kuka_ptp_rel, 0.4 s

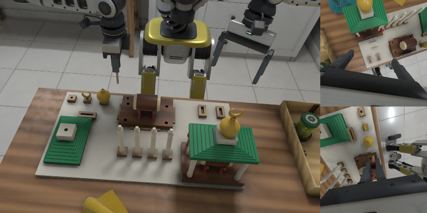R joints 92 61 -84 133 -84 95 -18, 317 -209 173, 0 -1 -100, -100 0 0, 14. L joints 108 50 -88 125 -85 82 -134, 395 129 257, 30 -17 -94, -50 -87 0, 110. Torso joints 375. Base. Camera 925 -79 701, -65 2 -76, -4 100 6

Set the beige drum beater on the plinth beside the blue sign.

R: PTP_REL {A1 -2.18, A2 -5.63, A3 -4.17, A4 0.11, A5 -4.94, A6 -3.63, A7 5.47}
R: GRIP(0.0)
L: PTP_REL {A1 0.09, A2 -0.01, A3 0.07, A4 -0.07, A5 0.13, A6 0.08, A7 -0.05}
SET_torso({t1 -0.9})
